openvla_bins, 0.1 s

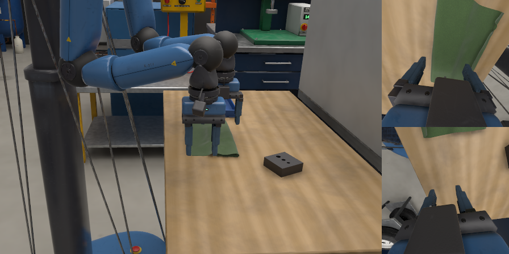R 25 52 869, -3 92 38, 100 1 5, 50. L 87 -23 1111, -3 92 39, -100 -1 -6, 94. Base. Camera 460, 2 -92 -38

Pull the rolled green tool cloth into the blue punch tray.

128 128 128 128 128 128 136 133 127 129 128 128 128 254 123 128 128
